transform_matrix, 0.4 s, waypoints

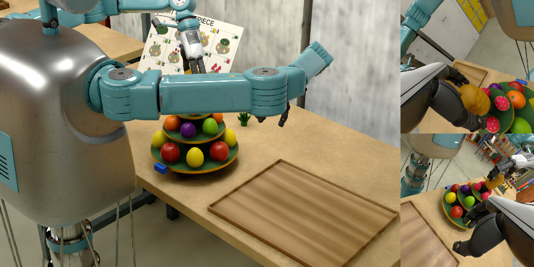R 483 -310 1083, 0 0 -100, -21 98 0, 42, tips 15 18 124, 21 75 126, 4 75 125. L 443 -55 1138, 1 1 -100, 43 90 1, 76, tips 15 -1 124, 21 -92 125, 4 -92 125. Base. Camera -697 -1177 1897, 62 60 -51, 69 -73 -2
right matrix: -0.978 -0.207 -0.005 0.483 -0.207 0.978 0.003 -0.310 0.004 0.004 -1.000 1.083; gripper: 0.042; thumb: 0.015 0.018 0.124; index: 0.021 0.075 0.126; middle: 0.004 0.075 0.125
left matrix: -0.904 0.428 0.008 0.443 0.428 0.904 0.012 -0.055 -0.003 0.014 -1.000 1.138; gripper: 0.076; thumb: 0.015 -0.001 0.124; index: 0.021 -0.092 0.125; middle: 0.004 -0.092 0.125
base: 0.000 0.000 0.000

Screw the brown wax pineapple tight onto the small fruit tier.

right matrix: -0.978 -0.207 -0.005 0.483 -0.207 0.978 0.002 -0.310 0.005 0.003 -1.000 1.083; thumb: 0.015 0.017 0.124
left matrix: -0.960 -0.281 -0.001 0.441 -0.281 0.960 0.006 -0.054 -0.001 0.006 -1.000 1.138; index: 0.021 -0.093 0.125
